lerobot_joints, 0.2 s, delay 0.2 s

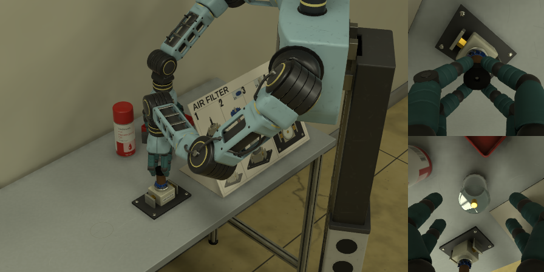R joints 78 39 -117 86 82 -55 -147, 469 -212 945, 0 0 -100, -94 -33 0, 78, tips 19 -47 131, 19 47 131, -19 48 131, -19 -48 131. L joints 36 4 -61 73 -147 89 148, 432 -7 937, 0 0 -100, -5 100 0, 8, tips 20 13 130, 19 -11 132, -19 -11 131, -19 14 131. Torso joints 912. Base. Camera 48 1472 2161, 14 -80 -59, -98 -18 1
{"right_j1.pos": 78.4, "right_j2.pos": 39.1, "right_j3.pos": -117.0, "right_j4.pos": 86.1, "right_j5.pos": 81.8, "right_j6.pos": -55.5, "right_j7.pos": -147.5, "right_grip.pos": 70, "right_thumb_x.pos": 19.0, "right_thumb_y.pos": -47.0, "right_thumb_z.pos": 131.1, "right_index_x.pos": 18.6, "right_index_y.pos": 46.9, "right_index_z.pos": 131.1, "right_middle_x.pos": -18.6, "right_middle_y.pos": 47.5, "right_middle_z.pos": 131.1, "right_ring_x.pos": -18.6, "right_ring_y.pos": -48.4, "right_ring_z.pos": 130.6, "left_j1.pos": 35.6, "left_j2.pos": 4.3, "left_j3.pos": -61.0, "left_j4.pos": 73.4, "left_j5.pos": -147.4, "left_j6.pos": 89.4, "left_j7.pos": 147.6, "left_grip.pos": 7, "left_thumb_x.pos": 19.5, "left_thumb_y.pos": 12.9, "left_thumb_z.pos": 130.4, "left_index_x.pos": 18.6, "left_index_y.pos": -11.0, "left_index_z.pos": 131.7, "left_middle_x.pos": -18.6, "left_middle_y.pos": -11.5, "left_middle_z.pos": 131.1, "left_ring_x.pos": -18.6, "left_ring_y.pos": 13.9, "left_ring_z.pos": 131.5, "t1.pos": 912.1, "forward.pos": 0.0, "left.pos": 0.0, "turn_left.pos": 0.0}

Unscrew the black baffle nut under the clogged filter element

{"right_j1.pos": 78.4, "right_j2.pos": 39.1, "right_j3.pos": -117.0, "right_j4.pos": 86.2, "right_j5.pos": 81.8, "right_j6.pos": -55.5, "right_j7.pos": -147.4, "right_grip.pos": 70, "right_thumb_x.pos": 19.1, "right_thumb_y.pos": -47.0, "right_thumb_z.pos": 131.2, "right_index_x.pos": 18.6, "right_index_y.pos": 47.2, "right_index_z.pos": 131.1, "right_middle_x.pos": -18.6, "right_middle_y.pos": 48.0, "right_middle_z.pos": 130.9, "right_ring_x.pos": -18.6, "right_ring_y.pos": -48.0, "right_ring_z.pos": 130.7, "left_j1.pos": 41.4, "left_j2.pos": 6.8, "left_j3.pos": -69.4, "left_j4.pos": 73.3, "left_j5.pos": -139.4, "left_j6.pos": 86.1, "left_j7.pos": 108.7, "left_grip.pos": 33, "left_thumb_x.pos": 18.7, "left_thumb_y.pos": 25.8, "left_thumb_z.pos": 131.0, "left_index_x.pos": 18.6, "left_index_y.pos": -26.0, "left_index_z.pos": 130.6, "left_middle_x.pos": -18.6, "left_middle_y.pos": -23.5, "left_middle_z.pos": 130.6, "left_ring_x.pos": -18.6, "left_ring_y.pos": 23.5, "left_ring_z.pos": 130.9, "t1.pos": 912.1, "forward.pos": 0.0, "left.pos": -0.1, "turn_left.pos": 0.0}
